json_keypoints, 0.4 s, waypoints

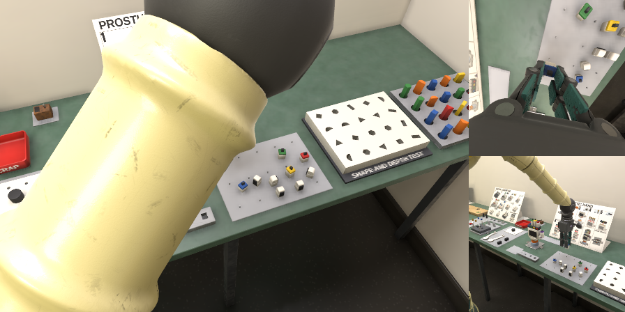R 767 -543 93, 0 0 -100, -95 -30 0, 20. Base. Camera 185 -496 751, 62 -5 -78, -6 -100 2
{"arm": {"points": [767.1, -543.3, 212.5, 786.6, -537.0, 92.6, 748.4, -549.1, 92.5]}, "base": [0.0, 0.0, 0.000]}

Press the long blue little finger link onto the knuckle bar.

{"arm": {"points": [761.9, -524.3, 310.6, 776.3, -520.2, 190.5, 745.7, -529.8, 190.7]}, "base": [0.1, 0.0, 0.000]}
